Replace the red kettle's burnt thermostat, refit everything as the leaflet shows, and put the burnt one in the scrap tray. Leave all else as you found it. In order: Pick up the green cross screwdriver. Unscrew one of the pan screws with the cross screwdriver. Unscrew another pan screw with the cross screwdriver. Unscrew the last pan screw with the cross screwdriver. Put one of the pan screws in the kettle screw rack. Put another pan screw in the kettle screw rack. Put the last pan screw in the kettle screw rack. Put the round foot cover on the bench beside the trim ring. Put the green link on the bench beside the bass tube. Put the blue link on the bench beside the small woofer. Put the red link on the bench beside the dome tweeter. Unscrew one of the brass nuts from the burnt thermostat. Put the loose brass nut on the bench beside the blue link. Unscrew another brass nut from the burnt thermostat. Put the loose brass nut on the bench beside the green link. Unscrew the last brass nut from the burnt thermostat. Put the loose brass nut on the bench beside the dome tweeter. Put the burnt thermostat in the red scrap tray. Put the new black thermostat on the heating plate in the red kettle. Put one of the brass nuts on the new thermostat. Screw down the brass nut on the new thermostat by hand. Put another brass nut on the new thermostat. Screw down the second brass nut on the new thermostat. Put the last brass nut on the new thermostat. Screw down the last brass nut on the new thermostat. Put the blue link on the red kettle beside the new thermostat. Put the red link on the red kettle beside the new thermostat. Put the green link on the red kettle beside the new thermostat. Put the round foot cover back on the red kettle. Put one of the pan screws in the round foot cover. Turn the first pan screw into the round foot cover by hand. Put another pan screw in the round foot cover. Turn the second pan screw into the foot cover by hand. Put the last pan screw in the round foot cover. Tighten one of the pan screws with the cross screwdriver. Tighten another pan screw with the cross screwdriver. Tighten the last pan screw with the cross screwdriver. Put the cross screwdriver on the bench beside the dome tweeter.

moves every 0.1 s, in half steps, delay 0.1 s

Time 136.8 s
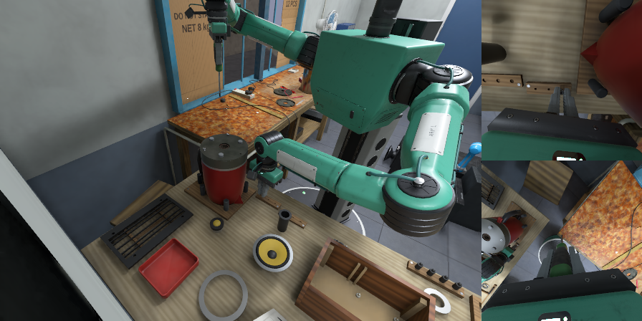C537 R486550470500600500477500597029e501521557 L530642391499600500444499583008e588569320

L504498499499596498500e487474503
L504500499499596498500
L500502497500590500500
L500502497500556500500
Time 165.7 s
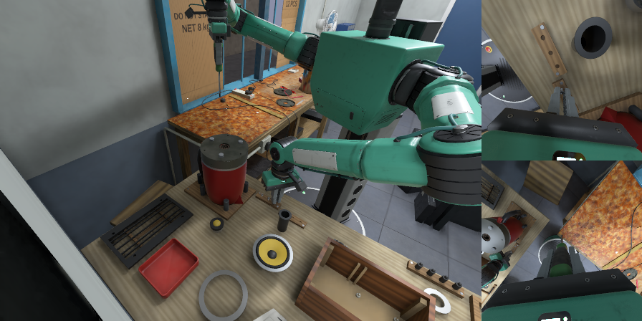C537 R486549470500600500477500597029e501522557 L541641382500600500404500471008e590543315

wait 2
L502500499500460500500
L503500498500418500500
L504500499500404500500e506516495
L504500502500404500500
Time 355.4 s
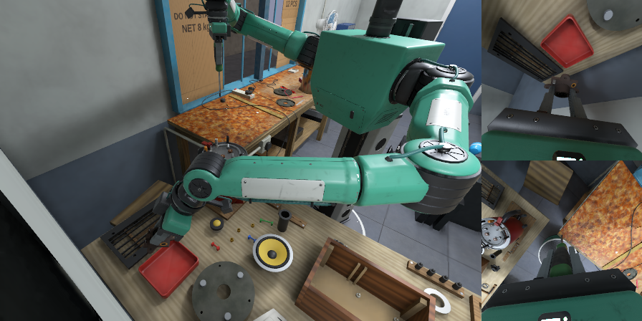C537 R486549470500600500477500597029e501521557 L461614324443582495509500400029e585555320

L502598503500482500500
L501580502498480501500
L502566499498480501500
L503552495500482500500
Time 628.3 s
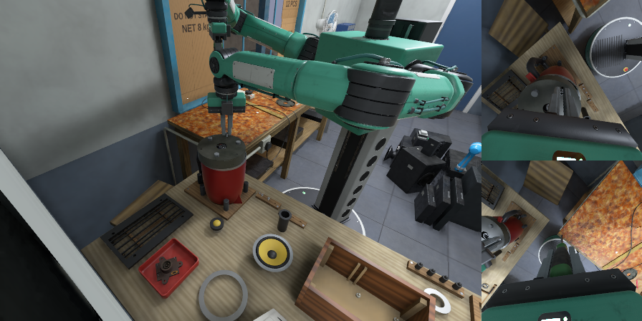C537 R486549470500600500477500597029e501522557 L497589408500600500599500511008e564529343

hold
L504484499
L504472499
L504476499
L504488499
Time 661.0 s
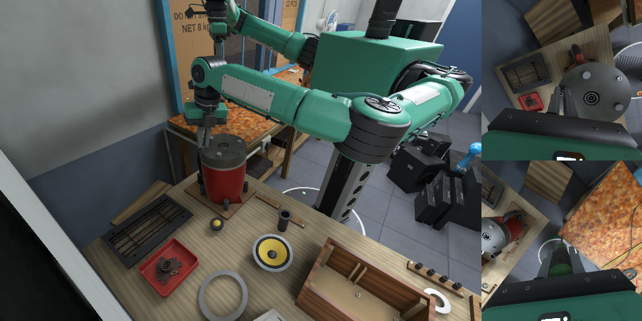C537 R486549470500600500477500597029e501522557 L480589389485599500591514539008e566543337

L506500495
hold
L503502498
L502504499
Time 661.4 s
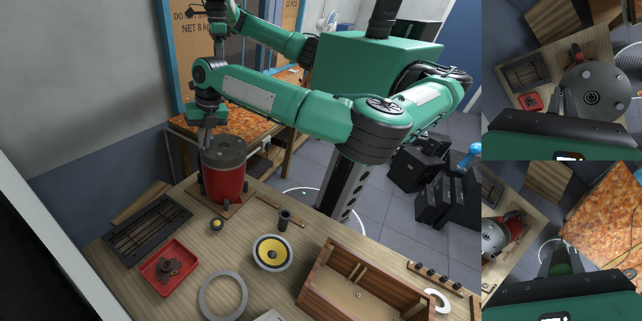C537 R486549470500600500477500597029e501522557 L480590388485599500591514539008e566543337

L503504500
hold
hold
hold
hold
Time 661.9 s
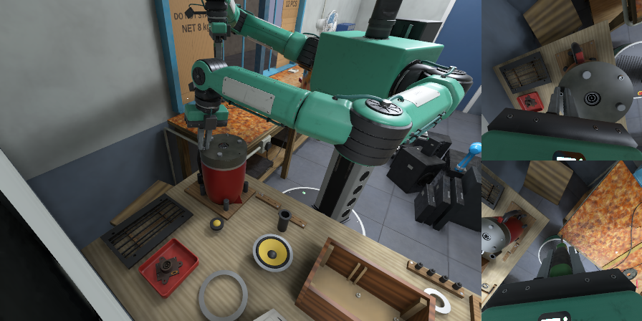C537 R486549470500600500477500597029e501522557 L480591388485599500591514539008e566543337

hold
hold
L501498502
hold
hold
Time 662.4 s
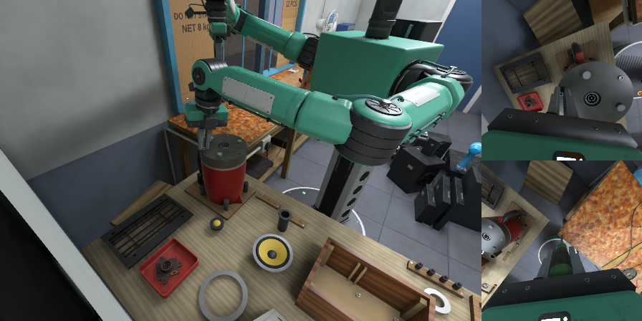C537 R486549470500600500477500597029e501522557 L480591388485599500591514539008e566543337

hold
hold
hold
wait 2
L503498500500500500515
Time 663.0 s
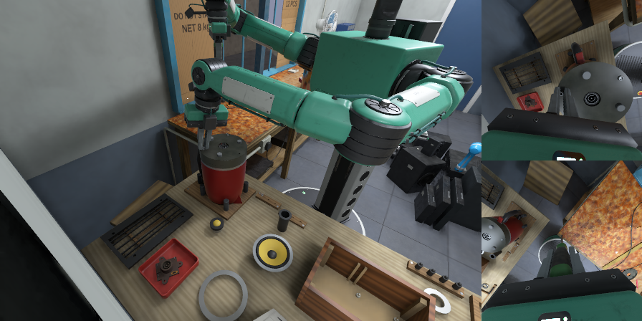C537 R486549470500600500477500597029e501522557 L480591388485599500591514539008e566543337

L503498500500500500506
hold
L503498498
hold
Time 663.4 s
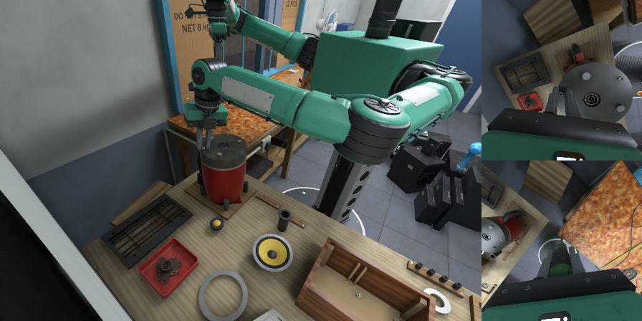C537 R486550470500600500477500597029e501522557 L480591389485599499591514539014e566543337

L503498498501500492500
L505500496501500482500
L504500499499500480500
L504500499500500484500
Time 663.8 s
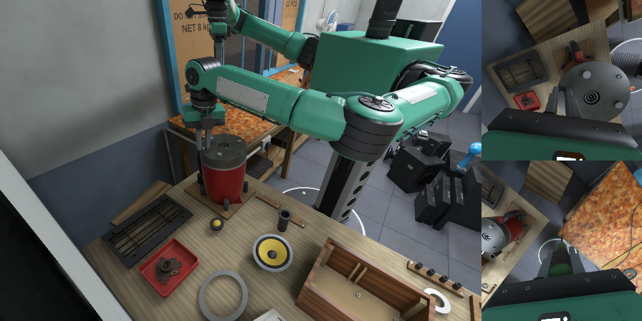C537 R486549470500600500477500597029e501522557 L480591388496600500592504539014e563543341

L506498498501500492500
L506498498500500497500
L504498499
hold
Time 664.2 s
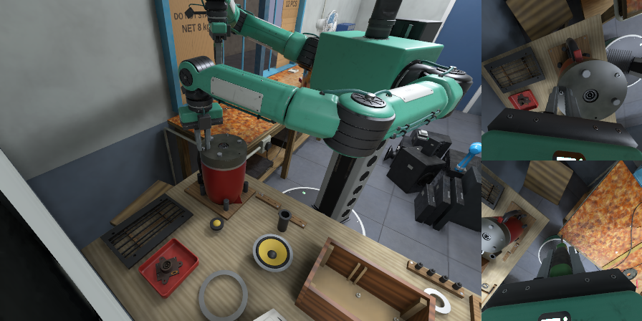C537 R486549470500600500477500597029e501522557 L481591388500600500592500539014e562543342

L503498500500500500486
hold
hold
hold
hold
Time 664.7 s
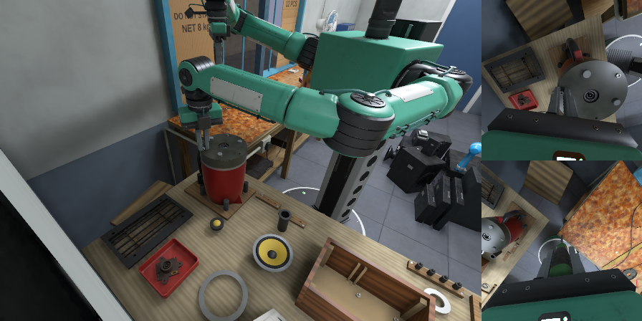C537 R486549470500600500477500597029e501522557 L480591388500600500592500539008e562543342

hold
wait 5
L503498498500546500500
L503498498500590500500
L503498498500604500500
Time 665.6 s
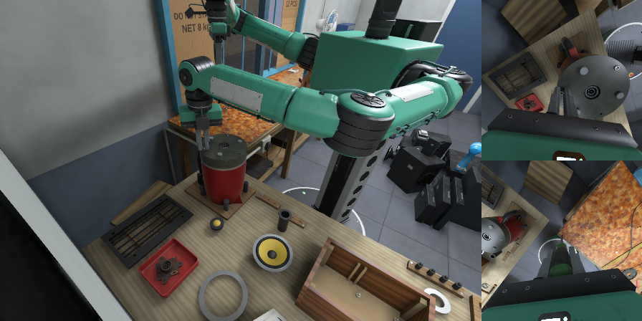C537 R486549470500600500477500597029e501522557 L480591388500600500600500506008e562543342

L503498498500604500500
L503498498500606500500
L502498499500606500500
L502498499500606500500
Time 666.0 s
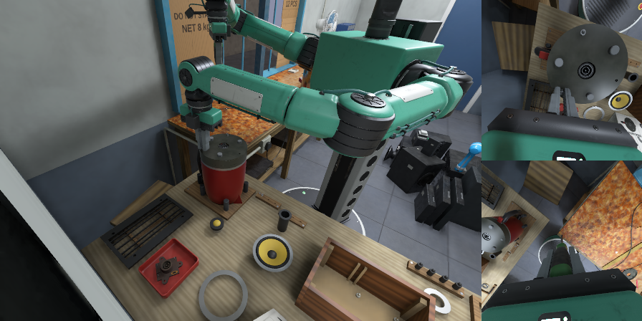C537 R486549470500600500477500597029e501522557 L481591388500600500574500433008e562543343

L503498498500606500500
L503498498501606502500
L502498499501606502500
L502498499500606500500
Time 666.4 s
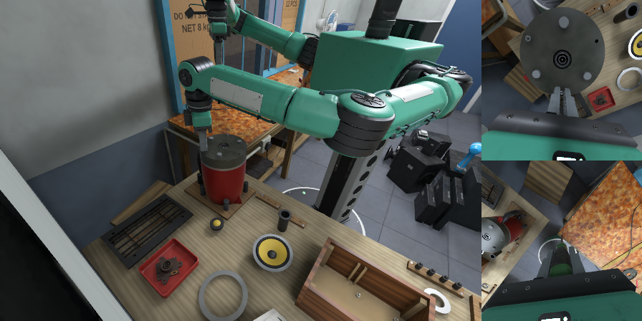C537 R486549470500600500477500597029e501522557 L481591387500600500503500400008e562543342

L502498499500606500500
L503498500501604502500
L503498500501606502500
L503498500501606502500
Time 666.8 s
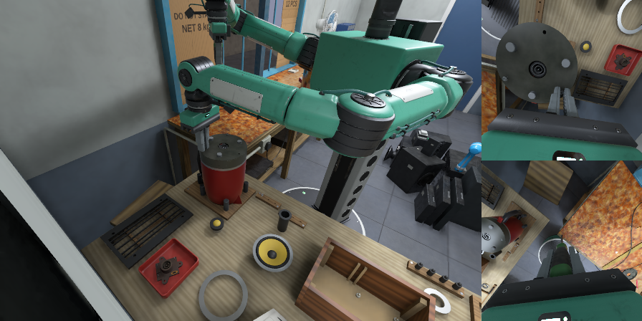C537 R486549470500600500477500597029e501522557 L480591387500600500430500429008e562543342

L503498500500604500500
L504496502500606500500
L504496502500608500500
L503498500500606500500
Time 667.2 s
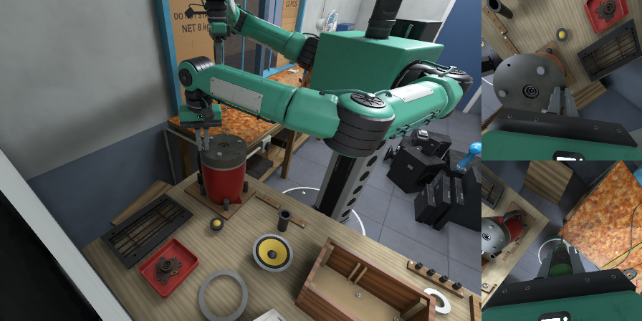C537 R486550470500600500477500597029e501522557 L480591387500600499400500501008e562543342

L504498499502606499500
L506498501502606499500
L506500501500604500500
L504500502500606500500
